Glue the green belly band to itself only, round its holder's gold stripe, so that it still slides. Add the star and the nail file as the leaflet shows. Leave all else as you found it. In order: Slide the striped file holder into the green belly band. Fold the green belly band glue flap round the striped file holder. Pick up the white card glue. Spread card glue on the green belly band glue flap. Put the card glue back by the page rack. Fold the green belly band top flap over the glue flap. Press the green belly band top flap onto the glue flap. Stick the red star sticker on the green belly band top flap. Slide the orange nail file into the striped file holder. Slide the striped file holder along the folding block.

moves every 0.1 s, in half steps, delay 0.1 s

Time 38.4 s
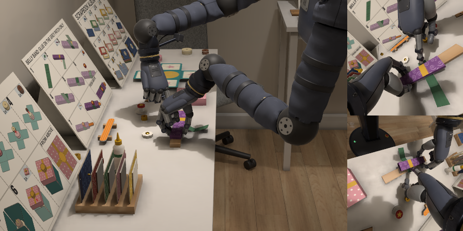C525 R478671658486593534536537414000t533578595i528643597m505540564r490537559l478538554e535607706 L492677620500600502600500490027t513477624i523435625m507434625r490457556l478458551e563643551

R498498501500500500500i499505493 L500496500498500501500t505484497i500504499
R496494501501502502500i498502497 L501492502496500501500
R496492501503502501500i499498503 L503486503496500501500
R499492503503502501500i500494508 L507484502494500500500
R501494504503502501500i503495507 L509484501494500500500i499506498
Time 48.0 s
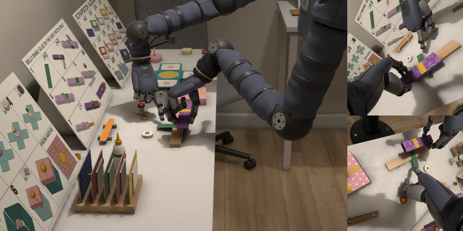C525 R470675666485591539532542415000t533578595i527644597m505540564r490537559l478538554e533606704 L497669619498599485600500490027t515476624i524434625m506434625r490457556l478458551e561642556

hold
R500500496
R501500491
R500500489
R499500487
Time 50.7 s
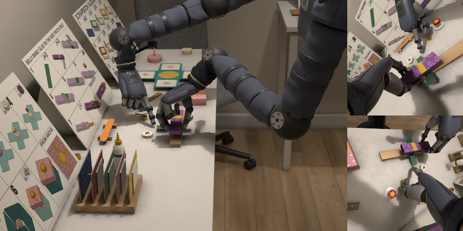C525 R460678660482594529549535420000t533578595i527644597m505540564r490537559l478538554e524603686 L492674619494599484600505493027t516476624i523434625m506434625r490457556l478458551e560642556

R491504482499492498500 L497514499
R494504485499492498500 L498508501
R496502489 L500506500
R497500493
R497500497500498500500 L500502500
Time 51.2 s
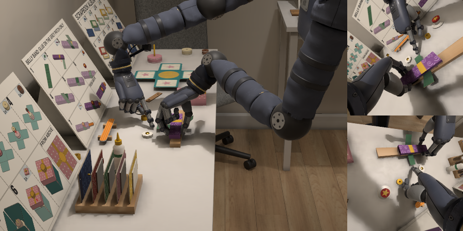C525 R458679656481595527555533423000t533578595i527644597m505540564r490537559l478538554e521601679 L491677619495599484600504493027t516476624i523434625m506434625r490457556l478458551e560642556

hold
hold
hold
hold
L503500501
Lt500486497i500506499
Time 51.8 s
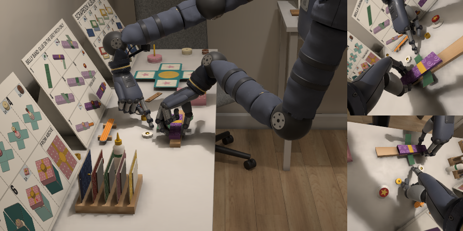C525 R457679655481595526555533423000t533578595i527644597m505540564r490537559l478538554e521601678 L491677619494599484600505493027t516476624i523434625m506434625r490457556l478458551e561642556

L502502499
L502502499
L502504499
hold
hold
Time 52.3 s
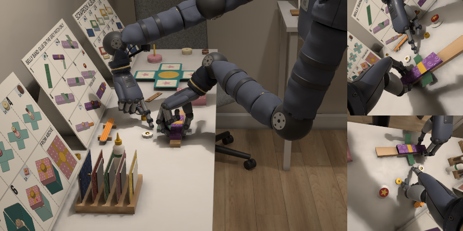C525 R457679655481595527555533423000t533578595i527644597m505540564r490537559l478538554e521601678 L492677619494599484600505493027t515476624i523434625m506434625r490457556l478458551e561642556

Lt500489498i499504499m500506498
Lt500496499i500501499m500502499
Lt500501500i500499500m500499500
Lt500502500i500498500m500498500
Lt500503500i500497500m500497500
Lt500504500i500496500m500496500
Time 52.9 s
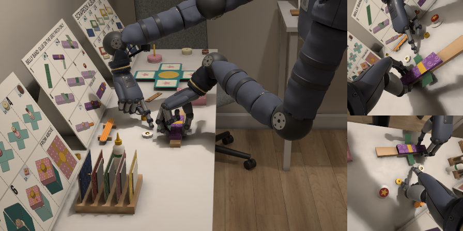C525 R457679656481595527555533423000t533578595i527644597m505540564r490537559l478538554e521601678 L492677619495599484600504493032t515479624i523431625m506431625r490457556l478458551e561642556

Lt500507500i500491500m500491500r500502503l501502502
Lt500505500r500503504l500501503
Lr500502506l501502505
Ll500501503
Ll501502503
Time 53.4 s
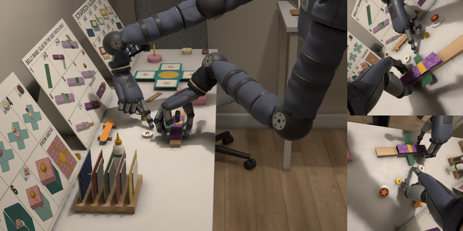C525 R457679655481595527555533423000t533578595i527644597m505540564r490537559l478538554e521601678 L492677619494599484600504493047t515484624i523422625m506422625r490460562l479460556e561642556

Lr500500502l501501503
Lr500500502
Lr500500502l500500502
Lt500499500r500500502
L500498500
L499496498
L499490498
L500486500
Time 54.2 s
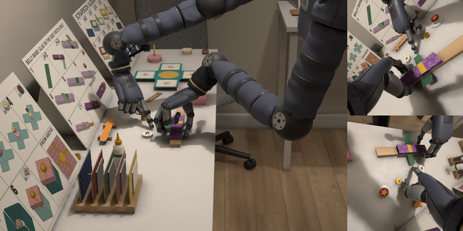C525 R457679655481595527555533423000t533578595i527644597m505540564r490537559l478538554e521601678 L492677619494599484600505493047t515484624i523422625m506422625r490460566l479461559e561642556

L500486500e489498500
L500486500
L498490501
L500494500
hold
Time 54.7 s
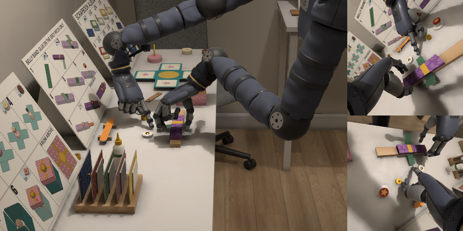C525 R457679655481595527555533423000t533578595i527644597m505540564r490537559l478538554e521601678 L491674619494599484600505493047t515484624i523422625m506422625r490460566l479461559e559642556

hold
L500500500
hold
Lt500496500i501504500m500504500
Lt500495500i501505500m500505500
L501498502t500495500i500505500m500505500
L500496504502500499500t500496500i500505500m500505500
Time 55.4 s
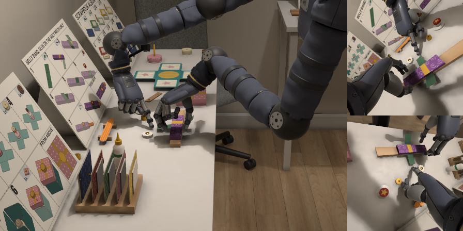C525 R457679655481595527555533423000t533578595i527644597m505540564r490537559l478538554e521601678 L492673619495599484600504493037t515480624i524427625m506427625r490460566l479461559e559642556

L500496504503500497500t500496500i500505500m500505500
L500494506505502496500t500496500i500505500m500505500
L501494508507502495500t500496500i500505500m500505500
L501496508509500494500t500496500i500505500m500505500
L501496508509500496500t500496500i500505500m500505500
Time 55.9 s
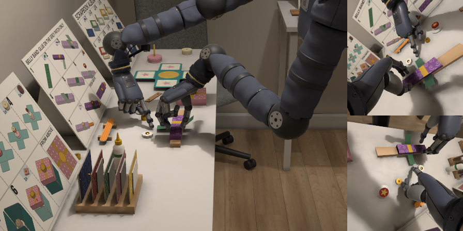C525 R457679655481595527555533423000t533578595i527644597m505540564r490537559l478538554e521601678 L492672621498599489600501493024t515474624i524435625m506435625r490460566l479461559e559642557

L501498508507502497500t500495500i500505500m500505500
L501500508507500497500t499495500i500505500m500505500
L501502508508500499500t499495500i500505500m500505500
L503502507509500501500t500495500i500506500m500505500
L503500507506500500500t500495500i500506500m500505500
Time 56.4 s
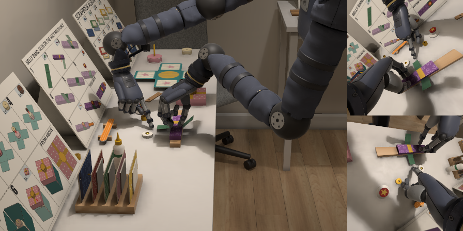C525 R457679656481595526555533423000t533578595i527644597m505540564r490537559l478538554e521601678 L492672623500600497600500492009t515467625i524443626m506443626r490460566l479461559e560642557

L500500506506500500500t500495500i500506500m500506500
L500500504t500495500i500505500m500505500
Lt500495500
L501502502t500495500
Lt500496499i499503499m500503499
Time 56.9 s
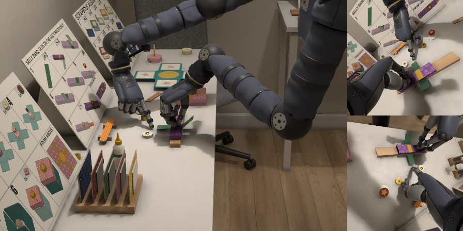C525 R457679655481595527555533423000t533578595i527644597m505540564r490537559l478538554e521601678 L492672625500600500600500492000t515460625i524449626m506449626r490460566l479461559e561642557

L502504499t501493497i499504498m500504498r500500498l500499499
L501506497t500495498i499503499m500503499r500500497l501500498
L499508498t500497499i499501499m499501499l500500498
L498508501t500496499m499502499r500500498l500500498
L501508502r500499498l500499498
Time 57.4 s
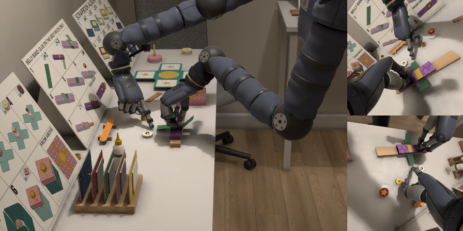C525 R457679655481595527555533423000t533578595i527644597m505540564r490537559l478538554e521601678 L492674624500600500600500492000t515459624i523450625m506450625r490460563l479461557e561643557

L500506500
L500508500t502491497i499504499m500504498r500499499
Lt502486495i498507498m500507497r500499498l500499498
Li498507497m500507496r499500497
Lt502487495r499500497l500499498
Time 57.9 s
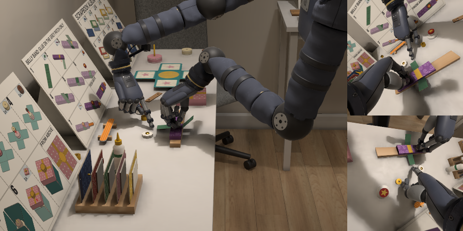C525 R457679655481595527555533423000t533578595i527644597m505540564r490537559l478538554e521601678 L492674625500600500600500492000t514458624i523451625m507451625r490458560l478459554e561643557

L501508497t502489496i499505498m499505497r500499497l500499498
R500500500 Lt502487495i499506498m498506497r500499498l500499498
Lr500499498
L500508500
Ll500500499
R501502497501500502500
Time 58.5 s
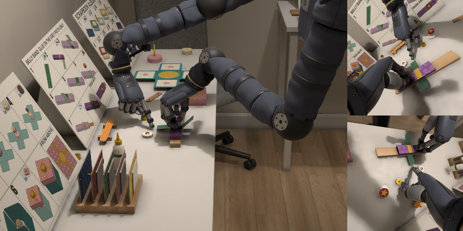C525 R458679655481595527555533423000t533578595i527644597m505540564r490537559l478538554e521601678 L492674625500600500600500492000t515457624i524451625m506451625r490457556l478458552e561643557

R502504495
R505504496503500501500
R506504498
R506502498
R504500499
